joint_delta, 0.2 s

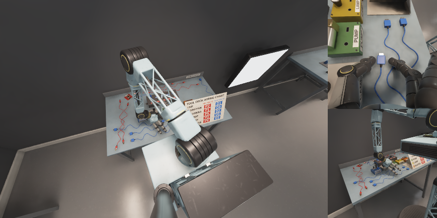R joints -13 67 9 118 -68 46 -79, 464 0 886, -16 -63 -76, -97 24 0, 34, tips 0 -30 176, 30 125 157, 0 27 178, -30 125 157. Torso joints 757. Camera 4 176 1894, 49 -21 -85, -40 -92 0

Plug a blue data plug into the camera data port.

R493509492502481487512501t500500500i500500500m500501500r500500500
